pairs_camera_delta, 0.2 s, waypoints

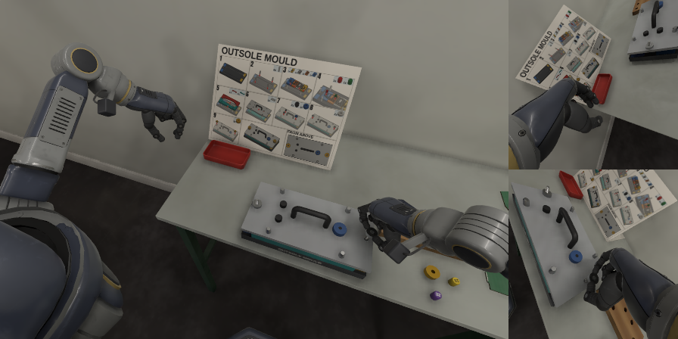R 263 145 566, 0 64 77, -30 -73 61, 9, tips 18 30 107, 19 63 108, 6 45 63, -10 43 56, -22 41 51. L -222 -90 651, 0 64 77, -91 33 -27, 24, tips 15 -27 125, 23 -66 125, 7 -66 125, -10 -40 66, -21 -39 59. Base. Camera 607, 0 -64 -77

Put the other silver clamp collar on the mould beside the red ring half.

R: position x=+1 y=+3 z=+4 rotation rx=+0.1 ry=-0.1 rz=+0.1 grip=-9 thumb thumb_x=+0 thumb_y=+10 thumb_z=-5 index index_x=+1 index_y=-12 index_z=-7 middle middle_x=+0 middle_y=+0 middle_z=+0 ring ring_x=+0 ring_y=-1 ring_z=+0 little little_x=+1 little_y=-2 little_z=+2 | L: position x=+0 y=+0 z=+0 rotation rx=+0.0 ry=+0.3 rz=+0.3 grip=+1 thumb thumb_x=+0 thumb_y=+1 thumb_z=+0 middle middle_x=+0 middle_y=+0 middle_z=+0 ring ring_x=+0 ring_y=+0 ring_z=-1 little little_x=+0 little_y=+0 little_z=-1 | base forward=+0 left=+1 turn_left=+0.0
